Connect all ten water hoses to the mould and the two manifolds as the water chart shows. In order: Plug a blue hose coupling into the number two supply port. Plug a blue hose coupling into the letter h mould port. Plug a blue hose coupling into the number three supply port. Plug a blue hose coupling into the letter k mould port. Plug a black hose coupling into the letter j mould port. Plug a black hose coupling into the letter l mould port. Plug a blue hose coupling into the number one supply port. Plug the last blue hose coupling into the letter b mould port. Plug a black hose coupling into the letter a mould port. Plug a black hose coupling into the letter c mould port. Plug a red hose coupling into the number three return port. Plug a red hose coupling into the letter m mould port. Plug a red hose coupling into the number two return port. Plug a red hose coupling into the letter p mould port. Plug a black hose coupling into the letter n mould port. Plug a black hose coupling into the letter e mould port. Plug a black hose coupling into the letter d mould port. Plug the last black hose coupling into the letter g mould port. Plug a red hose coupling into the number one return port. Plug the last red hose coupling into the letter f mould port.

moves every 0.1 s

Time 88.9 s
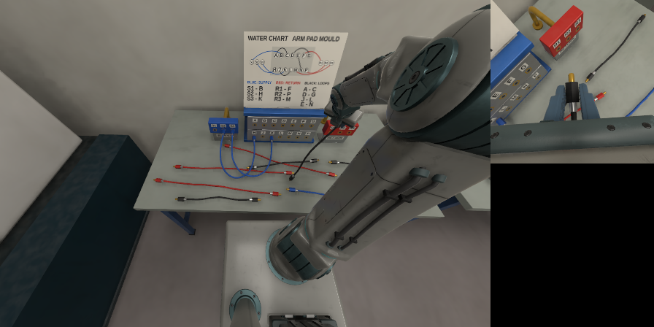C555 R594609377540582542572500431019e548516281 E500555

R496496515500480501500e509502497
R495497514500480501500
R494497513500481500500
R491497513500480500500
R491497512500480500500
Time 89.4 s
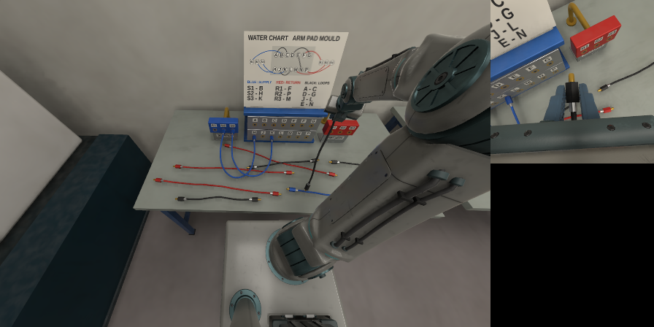C555 R591607385523582553592500460019e554517280 E500555

R492498511500480500500e525504496
R490498510500480500500
R490499510500480500500
R489499508500480500500
R489499507500481500500
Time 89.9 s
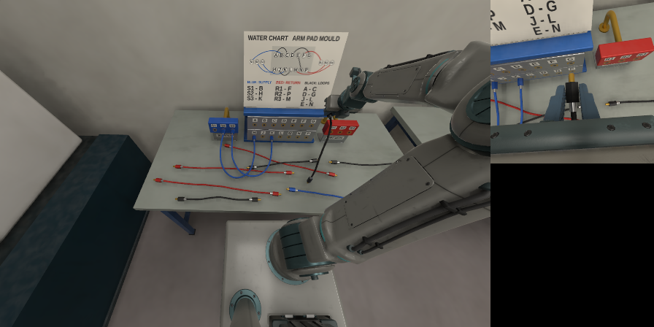C555 R586607389503582558600500495019e568520278 E500555

R490500506500482500500
R493501504500488500500
hold
hold
hold
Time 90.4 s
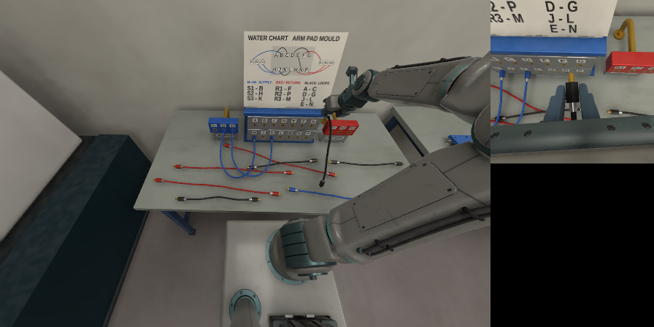C555 R584607391495582558600500509019e576524277 E500555

hold
hold
hold
hold
hold
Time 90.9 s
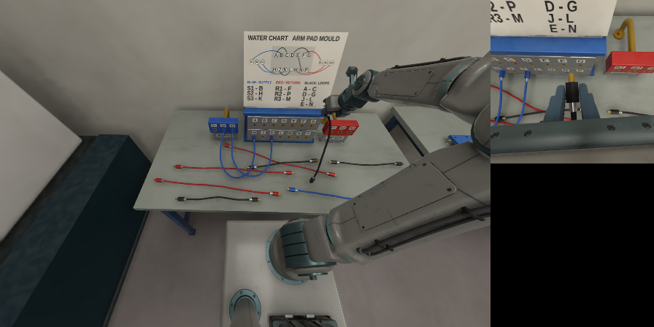C555 R584607391495582558600500509019e576524277 E500555

R494500501499492500500
R488501503499484500500
R486504504499480501500
R485507505500480501500
R483508505500480500500
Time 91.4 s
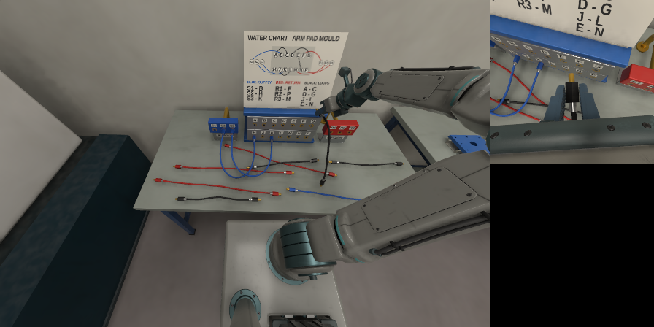C555 R577609392478582553593501537019e588530278 E500555

R483509505500481500500
R481510505500481500500
R478512504500481500500
R473516505500481500500e521523520
R467520505500482500500
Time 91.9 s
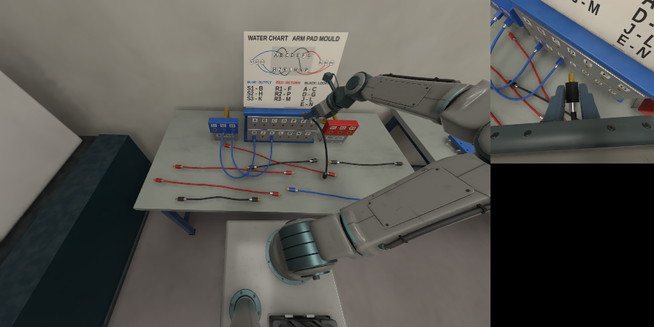C555 R565616395461582543575500567019e600541286 E500555

R462527505500487500500
R459532504500494500500
R460535503
R463536503
R464538504
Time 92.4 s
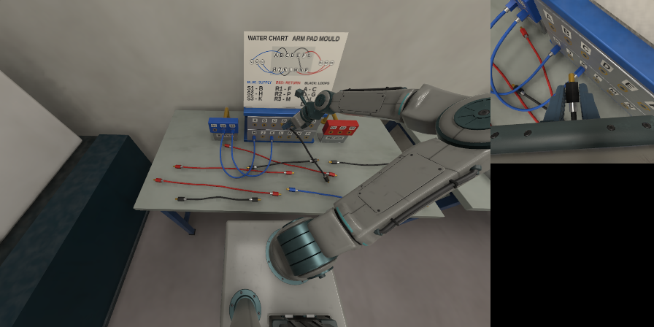C555 R545634397458582539569500573019e599545300 E500555

R464539504500501500500
R465540504500502500500
R468540503500503500500
R473539503500506499500
R479535502500510499500
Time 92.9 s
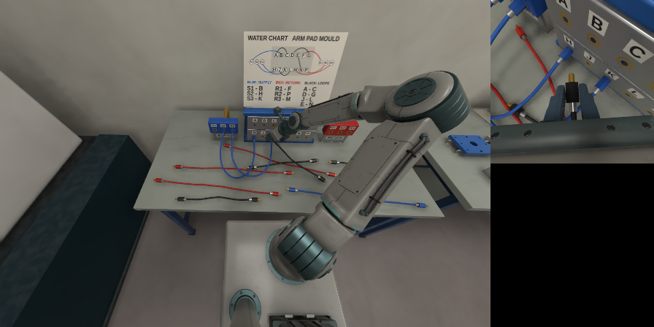C555 R528655399460582542573501568019e586547318 E500555

R486525502500515499500
R493516502500519500500
R496510503500520500500
R497510503500520500500
R498510503500520499500
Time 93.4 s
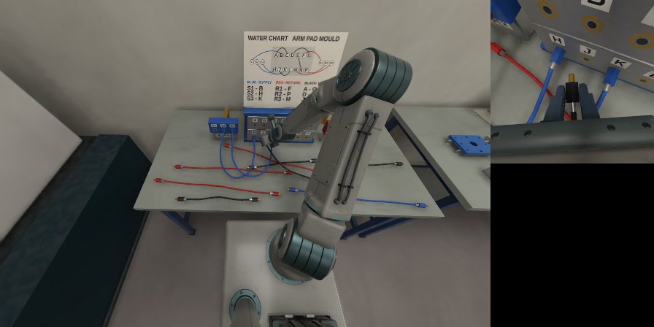C555 R525663401476582553591501540019e560540327 E500555

R500511503499520499500
R500511503500520499500
R501511503500519500500
R500511503500517500500
R501510504500516499500
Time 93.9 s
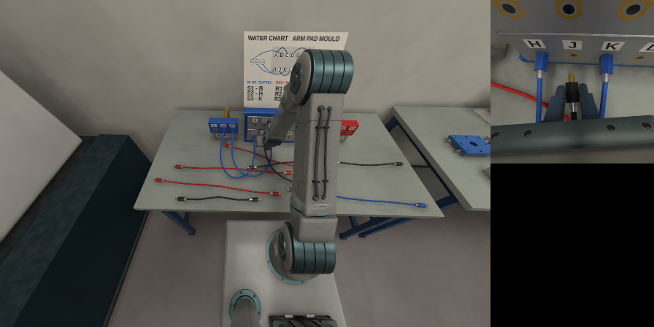C555 R525669403495582557600501508019e537541332 E500555

R500508503500512499500
R499505501500508500500
R501502500499504500500
hold
R500500500500500500500
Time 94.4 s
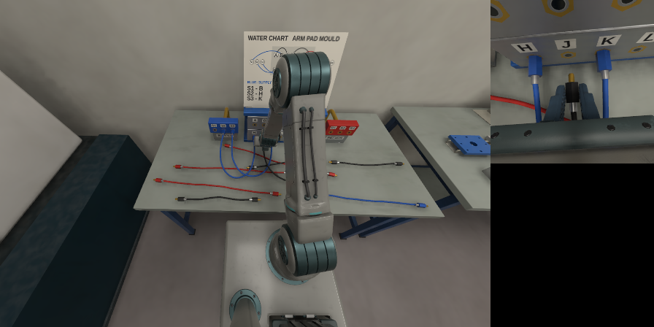C555 R525670404501582557600500498019e528542333 E500555

hold
hold
hold
hold
R500499502
R499498504
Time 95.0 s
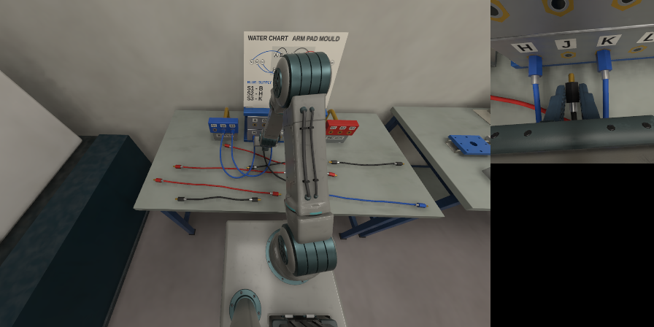C555 R525670404501582558600500498019e528543333 E500555

R499498504
R499497504
R500497505
R500498506
R499499506
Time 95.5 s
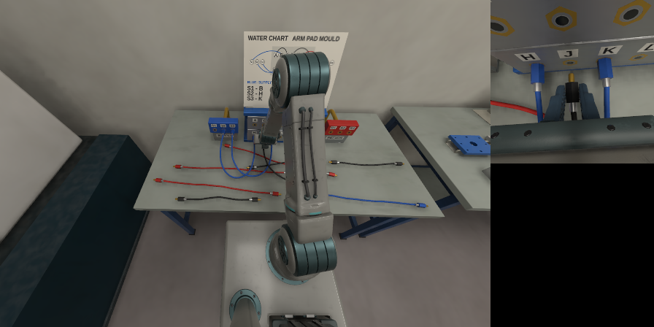C555 R525669407501582558600500498019e528543333 E500555

R499499506
R500499506500501500500
R501500505
R501500504
R500500504
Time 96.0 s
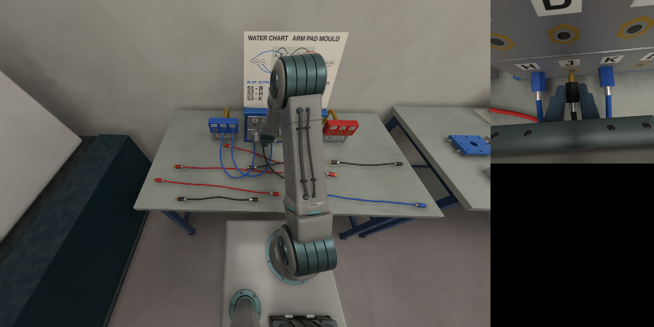C555 R525669409501582558600500497019e527544334 E500555

R500500503
R500500503
R501500503
R501500504
R500500505
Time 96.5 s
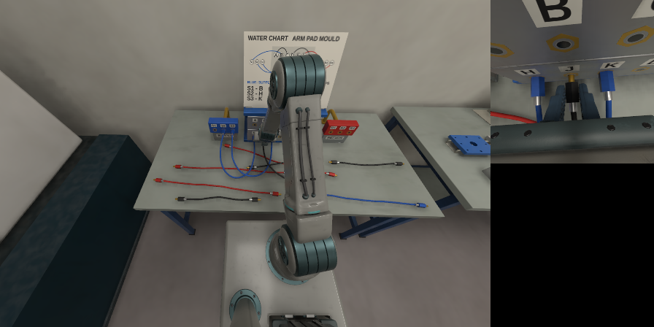C555 R525669411501582557600500497019e527544335 E500555

R500500506
R500500506
R501500507
R501500507
R501500508
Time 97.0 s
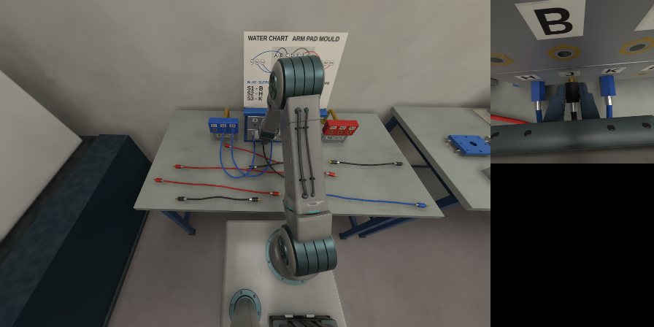C555 R525669413501582557600500498019e527545336 E500555

R500501510
R500501511501500500500
R500500512
hold
R500500509
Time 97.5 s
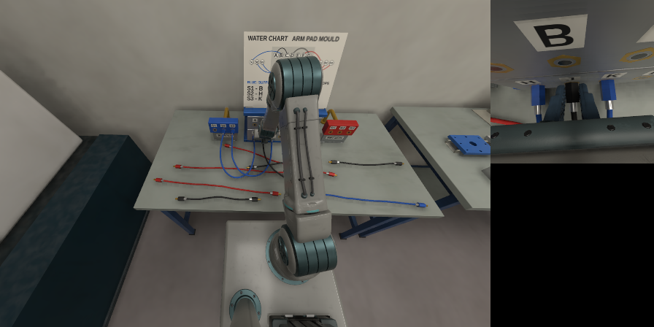C555 R525669415501583556600500498019e526546336 E500555

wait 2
R500500505
R500501502
R500501499
R500501497
R500501496
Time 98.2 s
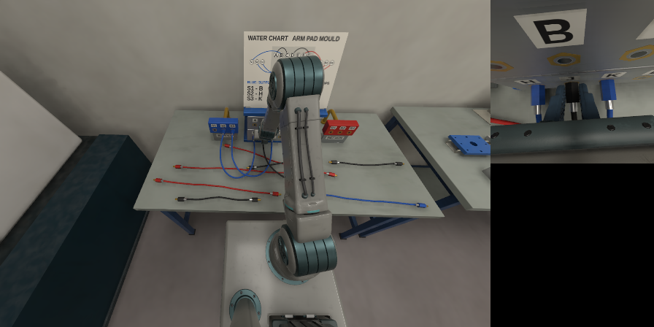C555 R525669414501582558600500498019e527545335 E500555

hold
hold
hold
hold
R500501498499500500515
R500500500499500500511
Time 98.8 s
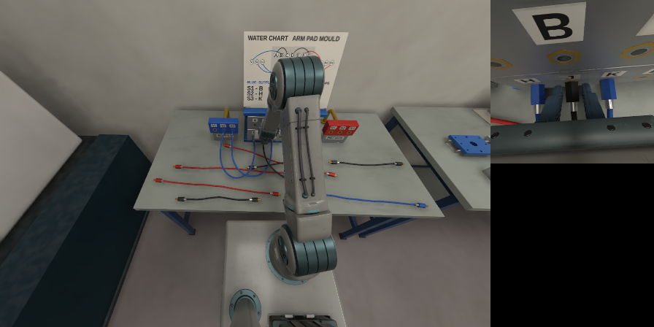C555 R525669414501582558600500498034e527545336 E500555

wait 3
R500500500
hold
hold
R500491495500500500504
R499482488
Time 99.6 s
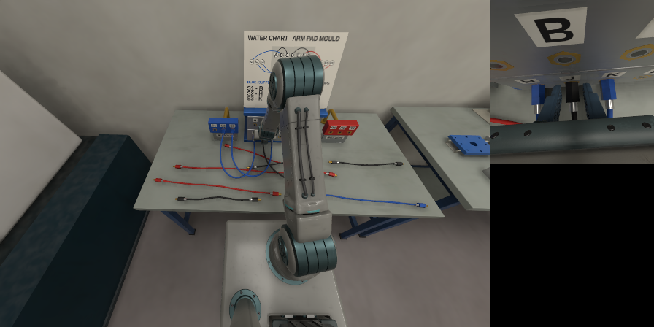C555 R525668413501582557600500498034e527544334 E500555

R500471479
R502467472500502500500
R506470468500508500500
R510479468499514500500
R512487473499518500500
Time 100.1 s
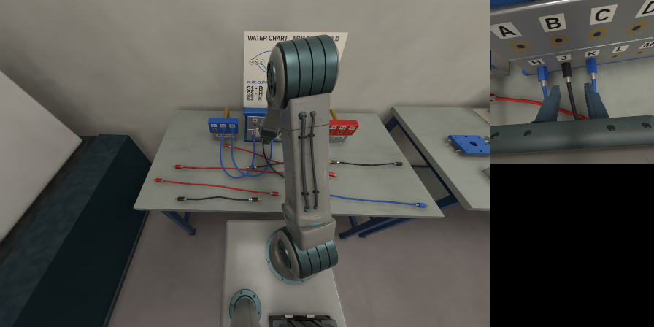C555 R527654399507582557599501487034e521532319 E500555

R514491479500520500500
R514494483500520499500
R514495484500520499500
R514496484500520499500
R515496484500520500500
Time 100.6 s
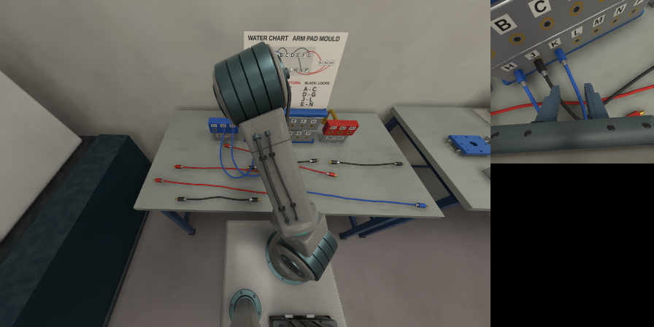C555 R534650389526582551589501454034e500533308 E500555

R514497484500520499500
R513498483500520499500
R512499482500519499500
R513500481500519500500
R513501482500520500500
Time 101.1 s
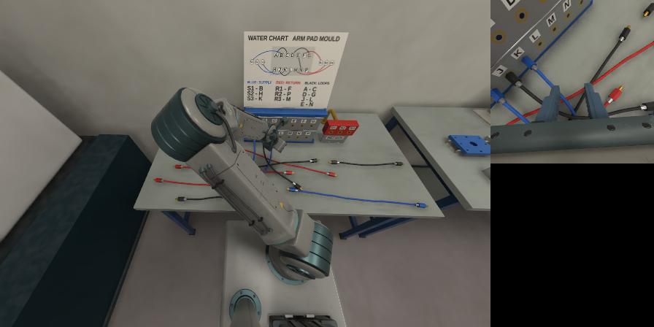C555 R541649380542582539567501426034e476547302 E500555

R512502482500520499500
R512503482500520499500
R513504481500520500500
R514504482499519500500
R513505482499519500500
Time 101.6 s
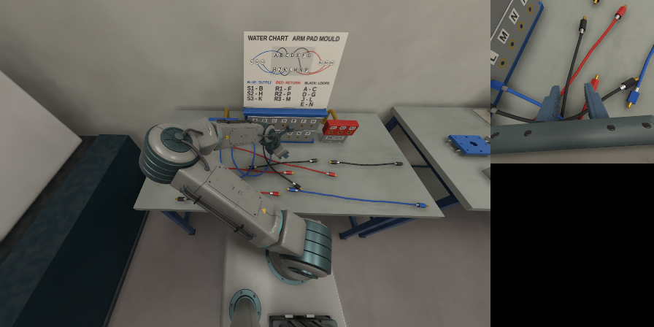C555 R547651371553582522537501407034e462564301 E500555

R512505482500519500500
R512505481500520500500
R512506482500520500500
R513507483499519500500
R513507483499519500500
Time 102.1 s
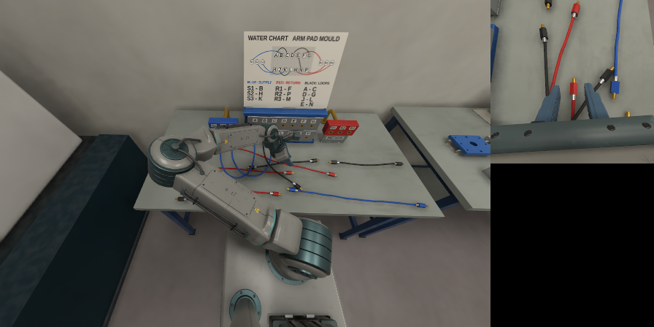C555 R554654361557582502502500400034e458576306 E500555

R512506482500519500500e499522514
R512507482500520500500
R513509482500520500500
R514512482500519500500
R514515482500519500500
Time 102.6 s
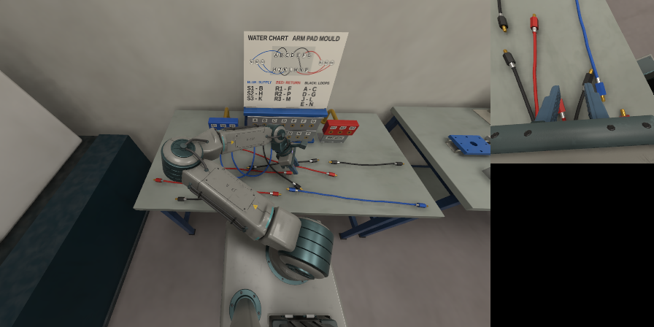C555 R560658352554582482467500405034e459585315 E500555

R513516483500518500500
R512515485499515500500
R510512488500511500500
R507509492500508500500
R503504496
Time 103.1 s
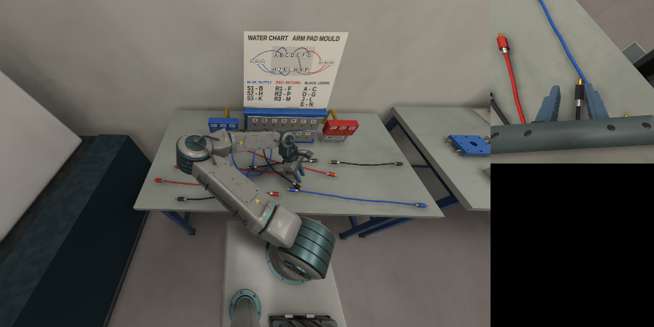C555 R566665345548582469445500416034e464591324 E500555

R501501499
R500500500500500500500
R500500500
R500500500500500500484
R496502502500502500500
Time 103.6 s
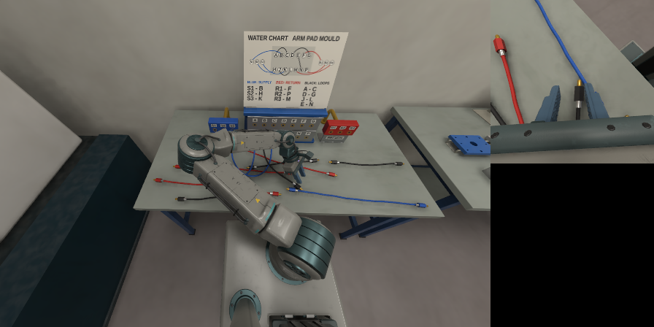C555 R566665345548582468444500417023e464591324 E500555

R492505504500504500500
R487509506500505500500
R484513507500507500500
R485518506500507500500
R489521505500505500500e498517502
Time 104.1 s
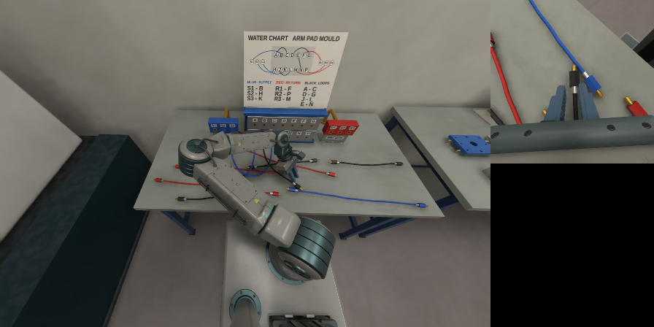C555 R560671348545582463436500423018e463596324 E500555

R494520503
R498518501
R500515500
R501510501
R501505501
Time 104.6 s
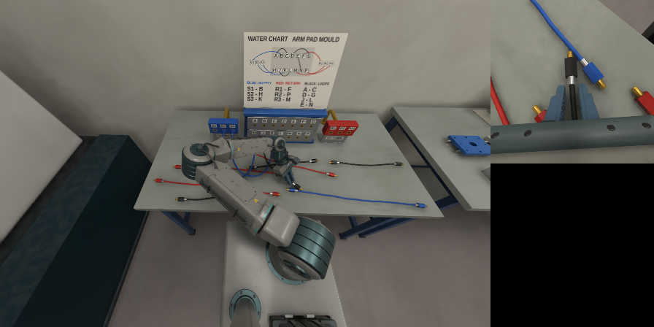C555 R558680349544582462435500424018e463603326 E500555

R502501502
R503500503
R505499505
R506500506
R507500507
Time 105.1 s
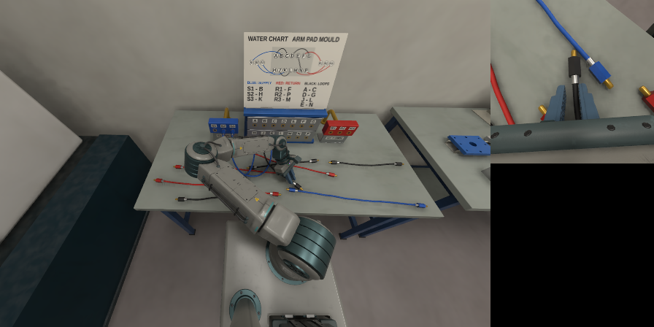C555 R560680351544582462435500424018e465603328 E500555

R506500507
R504500506
R503500504
R502500502
R500500500
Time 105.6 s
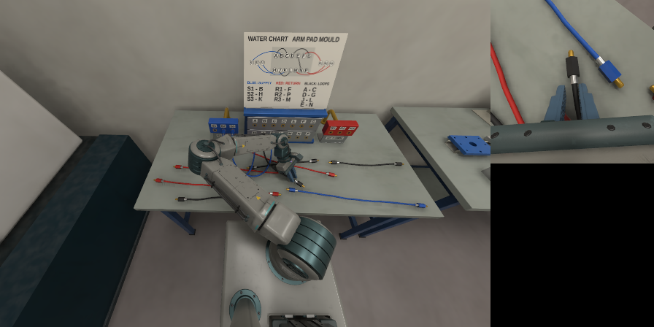C555 R562681353544582462435500424018e467603330 E500555

R498500498500500500515
R498500497
R499500498
hold
hold
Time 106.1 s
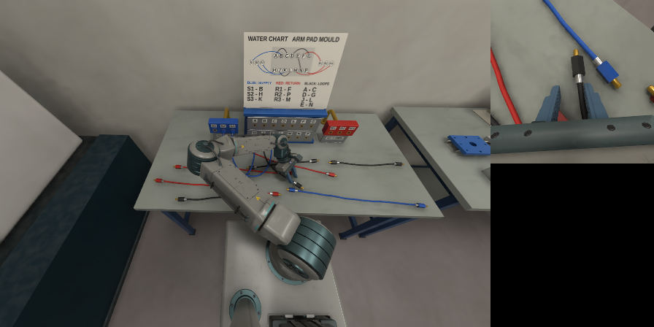C555 R562681352544582462435500424033e466603330 E500555

hold
hold
R500500498501498500497
R500500495501496500507e494501493
R499500493
R500501493
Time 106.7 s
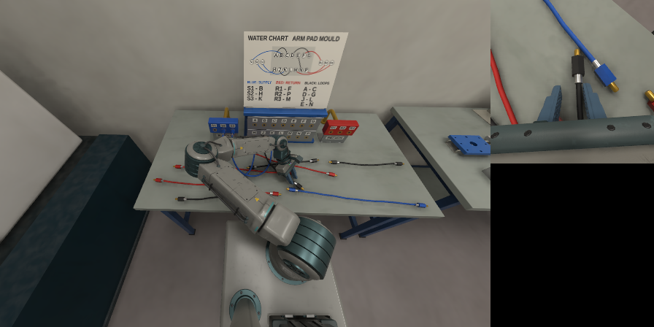C555 R562680351545582465437501422030e465603328 E500555

R500501494
R501500493
hold
hold
hold
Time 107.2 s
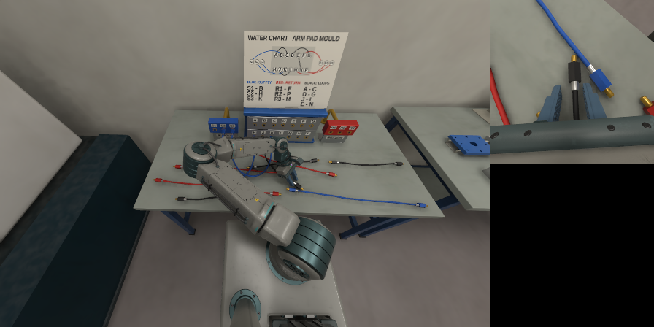C555 R562680348545582465437501422030e464602327 E500555

R500500499500501501503
R501501497501503502500
R502501495502504503496
R503500495502503502500
R504500495
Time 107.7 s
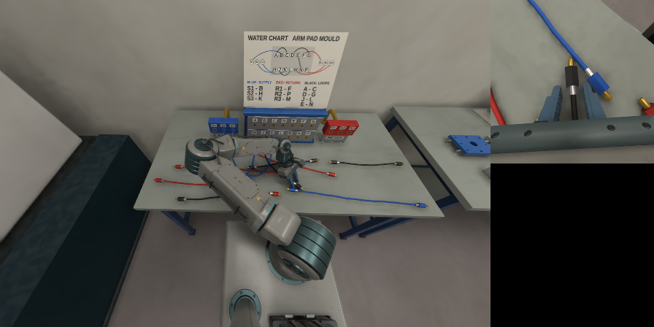C555 R563680346541584465434501425029e466600329 E500555

R505500496
R505500496
R505499496
R504500496
R504500496
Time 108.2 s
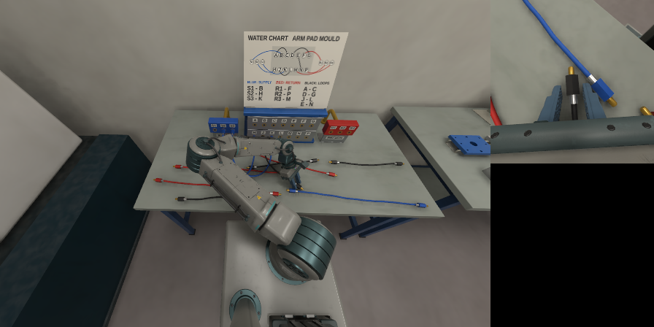C555 R565680344541584465434501425029e467599330 E500555

R505500496
R505500497
R504500498
hold
hold
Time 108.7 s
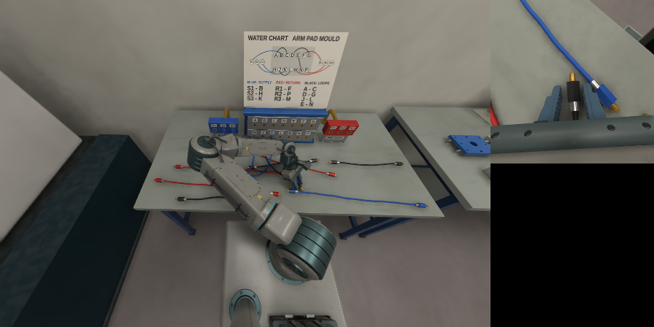C555 R567680343541584465434501425029e468599331 E500555

hold
R500500500499501500471
R499500499
R500500500500500500500
R500500500
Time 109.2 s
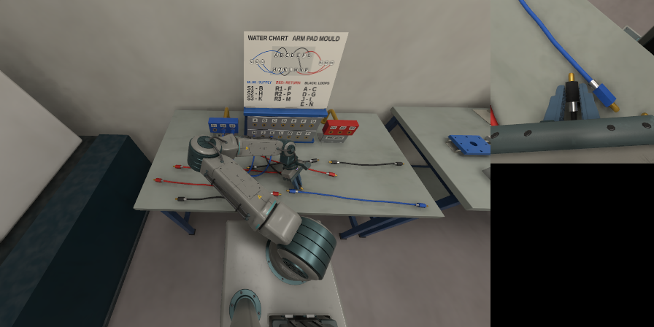C555 R567680343541584464434500425019e468599331 E500555

hold
hold
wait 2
R503490501500497500500
R505480504500494500500
R508473507500489500500e497485493
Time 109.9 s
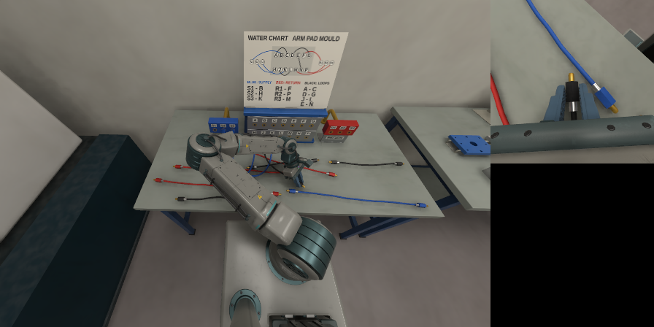C555 R568675344543584467438500421019e468596330 E500555

R509473510500485499500
R509477513499482499500
R508483514499481499500
R508487514499481499500
R507489514500481498500
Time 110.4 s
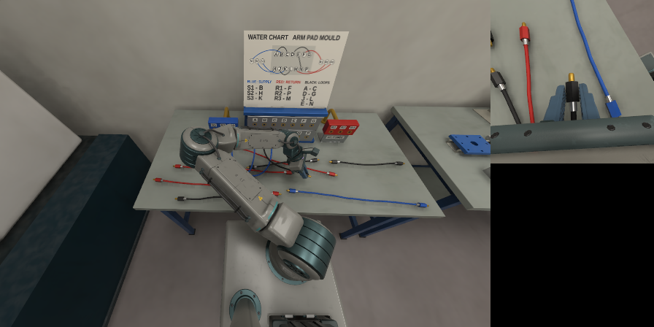C555 R572664351553583481467500406019e467587326 E500555

R506491514500481498500
R505493514500481499500
R505495514500481499500e506478497
R505496514500481499500
R503497515500480499500
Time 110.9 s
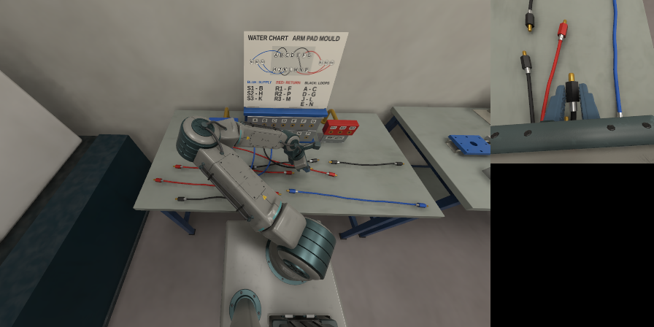C555 R575662358558582501501500400019e469576324 E500555

R501498516500480500500
R500498516500481501500
R498499517500481501500
R496499517500481500500
R494499516500481500500
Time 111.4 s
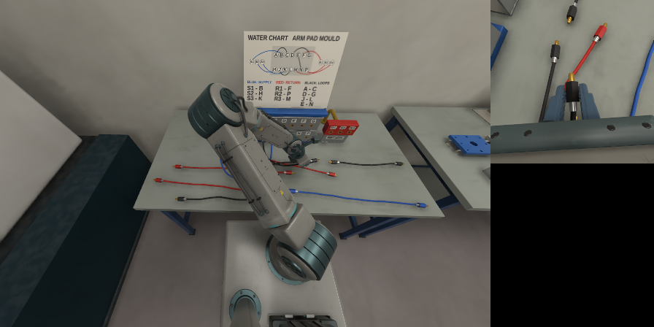C555 R574661367554582520535500406019e484555324 E500555

R493500516500481501500
R492499517500481501500e579451497
R491497519501481500500
R489496520501480500500
R488498519500480501500
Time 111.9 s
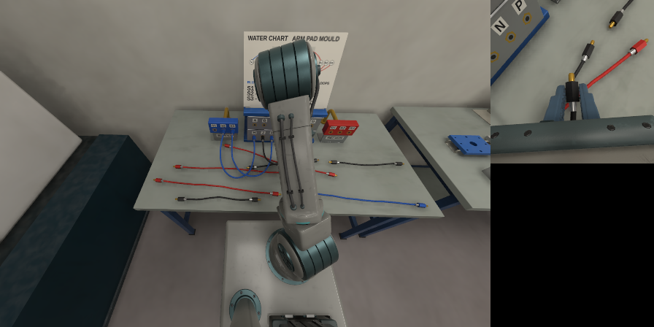C555 R569661376544582538565500424019e517535322 E500555

R489498518500480501500
R488499518500481501500
R488499518500481500500
R487501518500481500500
R487502518500480501500
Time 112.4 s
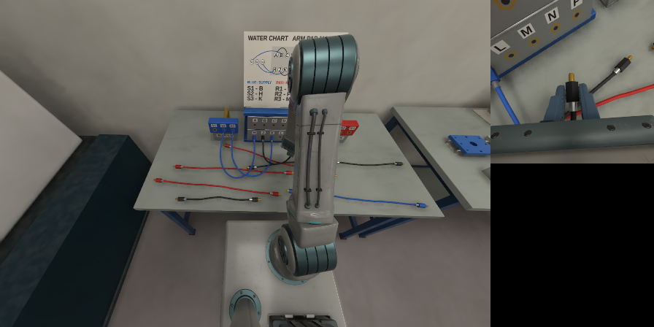C555 R563661386529582550587500451019e532533322 E500555

R486504517500480501500
R484507517500481501500
R482510518500481500500
R481512520500481500500
R483513521500483501500
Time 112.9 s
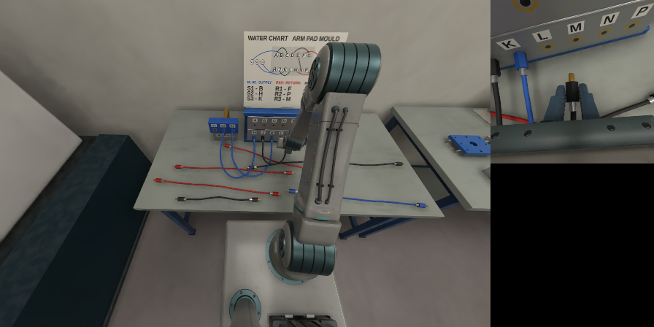C555 R554666395510582556599500483019e544536326 E500555

R485513521500485501500
R489512519500489500500
R492510514500493500500
R495506507500496500500
hold
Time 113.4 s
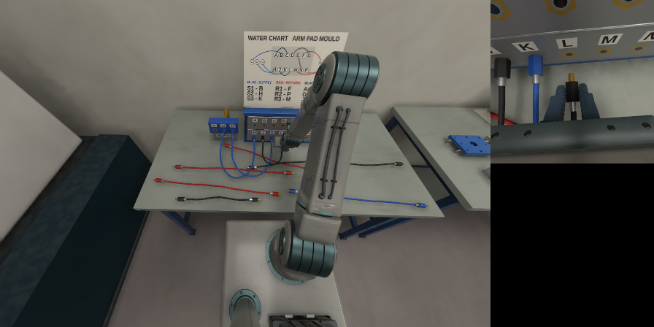C555 R550671403501582557600500498019e550542332 E500555

R500500500
hold
hold
R500498502501500500500
R500497504503500500500
R501496506503500501500
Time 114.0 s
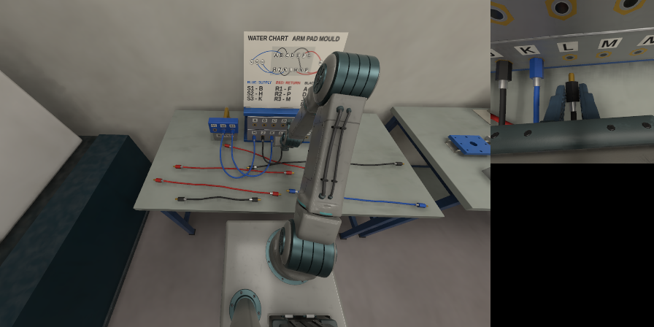C555 R550670404501581559600500498019e550543332 E500555

R501497505503500501500
R501497505
R500499505501500500500
R500500506
R500500506
